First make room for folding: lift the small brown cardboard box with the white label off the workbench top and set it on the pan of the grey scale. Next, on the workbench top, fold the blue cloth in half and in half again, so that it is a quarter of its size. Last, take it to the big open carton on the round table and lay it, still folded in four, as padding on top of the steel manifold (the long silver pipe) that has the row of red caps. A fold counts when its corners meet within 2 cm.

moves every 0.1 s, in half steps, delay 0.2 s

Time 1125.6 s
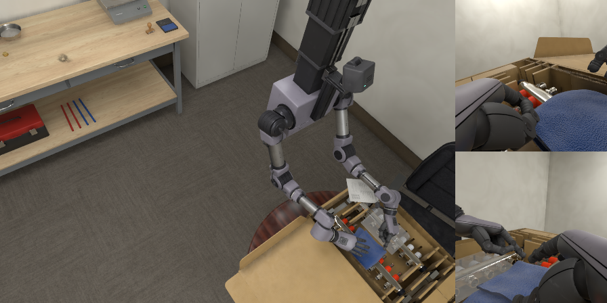C555 R688901398559574531574464443065t521534625i526602625m505627621r481631610l457616593e601878466 L727911402465588467466521592000t532422594i526394624m505460564r489462559l473464555e686868504

L502512498
L504522496
L502522498
L498514502
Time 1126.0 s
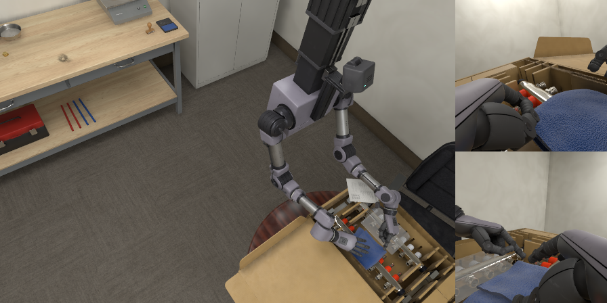C555 R688901399559574531574464443065t521534625i526602625m505627621r481631610l457616593e601878466 L727912402465588468466520592000t532422594i526394624m505460564r489462559l473464555e687868504

L495508507
L495504507
L493504507
L493504509
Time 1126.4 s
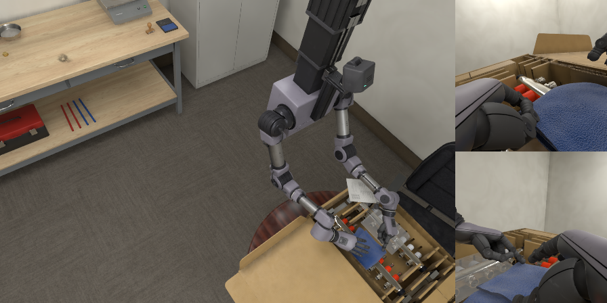C555 R688901399559574531574464443065t521534625i526602625m505627621r481631610l457616593e601878466 L726915403465588467466520592000t532422594i526394624m505460564r489462559l473464555e687868504

L491502511
L491502511
L493502509
L493504507
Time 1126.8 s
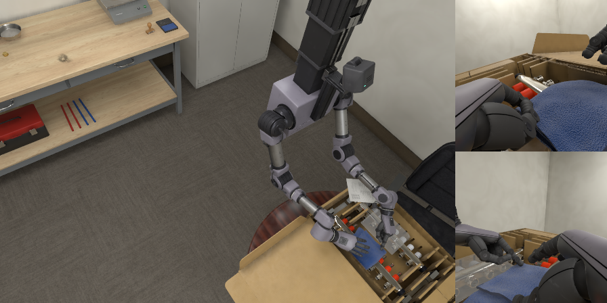C555 R688901399559574531574464443065t521534625i526602625m505627621r481631610l457616593e601878466 L725916405465588467466520592000t532422594i526394624m505460564r489462559l473464555e685870506

hold
hold
hold
hold
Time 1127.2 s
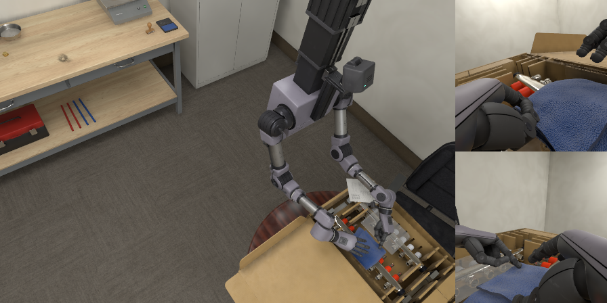C555 R688901399559574531574464443065t521534625i526602625m505627621r481631610l457616593e601878466 L724916406465588467466520592000t532422594i526394624m505460564r489462559l473464555e684871507

hold
L495468509492504499500
L491438515484508498500
L486436520478514496500
L484448522472518497500
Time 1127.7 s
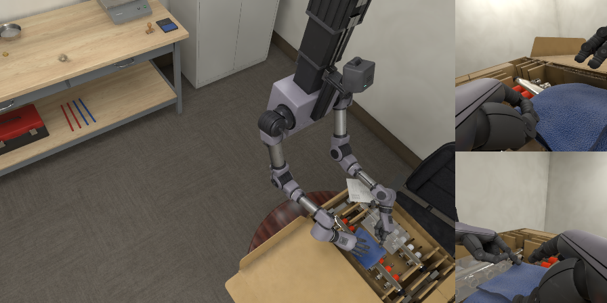C555 R688901398559574531574464443065t521534625i526602625m505627621r481631610l457616593e601878466 L723912407465587465467524591000t532422594i526394624m505460564r489462559l473464555e683872508

L482458522470522499500
L484464522470522499500
L489476513480514500500
L494490505
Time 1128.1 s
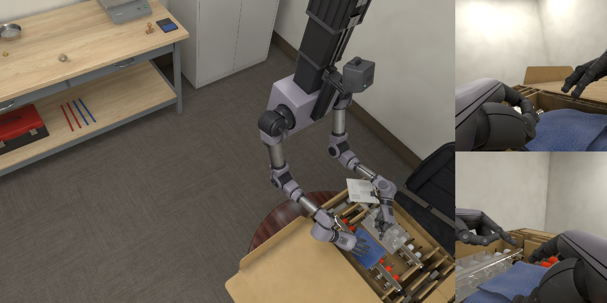C555 R688902399559574531574464443065t521534625i526602625m505627621r481631610l457616593e601878466 L720901410462580454480542589000t532422594i526394624m505460564r489462559l473464555e683876516

hold
hold
Li500496497
Lt500507508i500497498m500500501
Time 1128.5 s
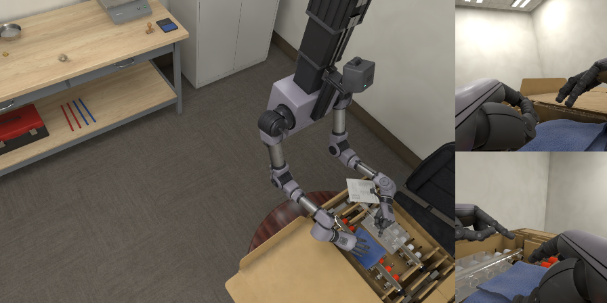C555 R688901398559574531574464443065t521534625i526602625m505627621r481631610l457616593e601878466 L718899411460577450483547587000t532422594i526394624m505460564r489462559l473464555e685877519

Lt497529524i500499499m500499503r500500501
Lt491557532i500501500m500499505r500499504l500499501
Lt487572522m500497508r500499505l500499503
Lt485562507m500498507r500499505l500499504
